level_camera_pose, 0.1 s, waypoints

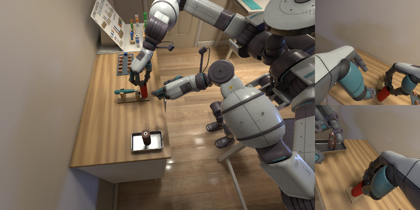R -84 544 525, 1 100 -1, -77 0 -63, 18, tips 21 40 153, 33 75 154, 9 82 155. L 6 478 420, -53 65 55, 72 0 70, 36, tips 21 -19 153, 21 -97 155, 9 -54 93. Base. Camera 1556, -1 82 57, 100 2 0
R479636381501600499423500437018t500500500i500500500m500500500 L502620355447565555572500570036t500500500i500500500m500500500 B500500500

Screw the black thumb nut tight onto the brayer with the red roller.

R479636381500600499405500470000t505535484i498484493m499480491 Li499501500m500500499
